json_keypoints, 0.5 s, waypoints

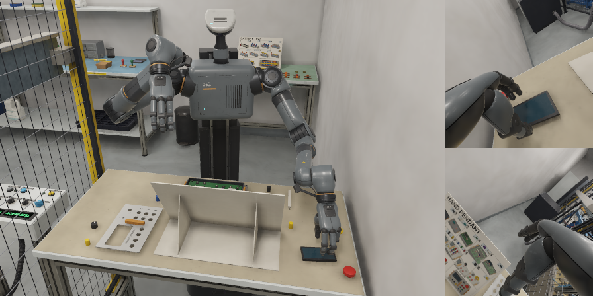R 571 -206 448, 0 0 -100, 100 0 0, 96, tips 17 -13 122, 29 106 123, 6 107 125, -18 107 121. L 722 279 54, -1 -1 -100, -100 -2 1, 61, tips 16 -8 124, 27 -85 125, 6 -86 125, -13 -41 67. Camera 1590 -120 863, -89 7 -45, 8 100 0
{"right": {"points": [571.3, -205.7, 568.0, 513.2, -205.7, 448.0, 629.2, -205.8, 447.9], "thumb": [16.8, -12.6, 122.0], "index": [29.1, 106.0, 123.5], "middle": [5.6, 106.9, 124.6], "ring": [-18.0, 106.8, 121.1]}, "left": {"points": [723.6, 280.0, 173.5, 681.9, 278.4, 53.9, 762.9, 279.9, 53.1], "thumb": [16.3, -7.9, 123.7], "index": [27.1, -85.4, 124.8], "middle": [5.6, -85.6, 124.6], "ring": [-13.1, -40.7, 66.5]}}

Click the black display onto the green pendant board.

{"right": {"points": [570.6, -205.3, 568.3, 512.6, -205.3, 448.4, 628.6, -205.4, 448.3]}, "left": {"points": [729.0, 277.6, 173.3, 670.8, 275.5, 53.4, 786.7, 278.7, 53.2], "thumb": [17.2, 13.3, 122.1], "index": [29.4, -105.8, 123.0], "middle": [5.6, -106.4, 124.7], "ring": [-13.3, -40.7, 66.5]}}
